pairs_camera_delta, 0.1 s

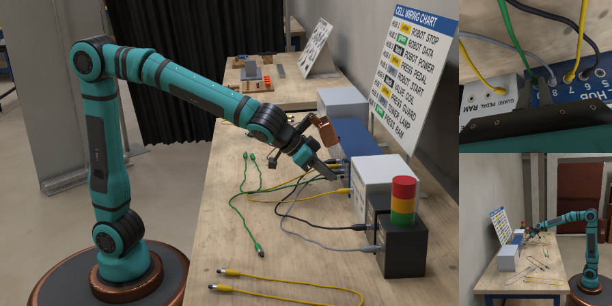R 270 57 1282, 77 60 22, 3 -37 93, 13. Base. Camera 608, -8 -93 -37

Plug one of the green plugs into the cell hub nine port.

position x=+6 y=-1 z=-1 grip=-13 | base forward=+0 left=+0 turn_left=+0.0
